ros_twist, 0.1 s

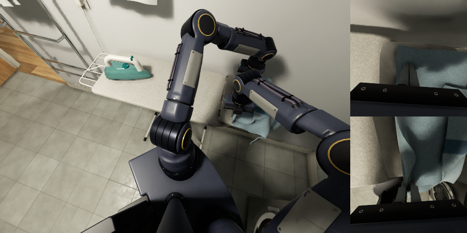R 389 199 989, 12 -12 -98, 70 -70 17, 8. L 585 364 973, 15 14 -98, 71 -71 0, 0. Camera 2 57 1585, 20 39 -90, 89 -46 0

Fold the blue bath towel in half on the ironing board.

right_twist: {linear: {x: 0.000, y: 0.000, z: 0.000}, angular: {x: 0.00, y: 0.00, z: 0.00}}
right_gripper: {position: 0.006}
left_twist: {linear: {x: 0.000, y: 0.000, z: 0.000}, angular: {x: 0.00, y: 0.00, z: 0.00}}
left_gripper: {position: 0.005}
